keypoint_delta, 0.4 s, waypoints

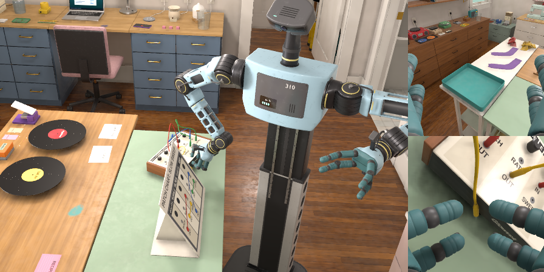R -17 1290 1770, -60 75 28, -17 -47 87, 21, tips 19 -18 109, 19 19 109, -19 19 109, -19 -19 109. L 387 743 965, -81 15 -56, -57 0 82, 112, tips 19 66 131, 19 -66 131, -19 -66 131, -19 66 131. Base. Camera 1374, 1 54 84, 100 -2 0

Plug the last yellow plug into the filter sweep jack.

R483522510498495506501502492t500503499i500496499m500496499r500504499 L500500500 B500500500
